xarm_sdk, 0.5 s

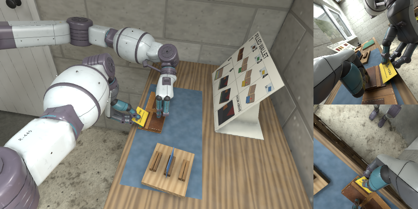R 759 130 32, 82 5 -58, -58 4 -82, 0, tips 21 50 153, 32 65 154, 5 66 154. L 859 144 31, -3 -34 -94, -2 94 -34, 0, tips 30 -54 100, 28 -49 149, 8 -54 94. Base. Camera 817 -443 632, 3 74 -67, 100 1 5
right.set_servo_cartesian([758.6, 130.4, 32.1, -125.2, 3.2, -89.0])
right.set_gripper_position(0)
right.move_thumb(21.3, 50.2, 152.9)
right.move_index(31.8, 65.5, 153.8)
right.move_middle(5.4, 66.0, 154.0)
left.set_servo_cartesian([859.4, 144.4, 30.8, -160.1, -2.3, -179.4])
left.set_gripper_position(0)
left.move_thumb(29.8, -54.5, 99.9)
left.move_index(27.8, -49.2, 148.7)
left.move_middle(8.0, -54.2, 93.5)
base.move(0.0, 0.0, 0.0)

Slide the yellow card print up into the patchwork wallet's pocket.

right.set_servo_cartesian([764.0, 128.7, 29.2, -125.2, 3.1, -88.7])
right.set_gripper_position(1)
right.move_thumb(22.6, 75.7, 142.6)
right.move_index(29.0, 49.8, 147.0)
right.move_middle(6.4, 57.6, 149.8)
left.set_servo_cartesian([859.6, 144.3, 29.6, -160.1, -2.3, -179.4])
left.move_thumb(29.8, -55.0, 100.0)
left.move_index(27.8, -47.3, 147.8)
left.move_middle(8.0, -54.2, 93.4)
base.move(0.2, -0.1, 0.0)
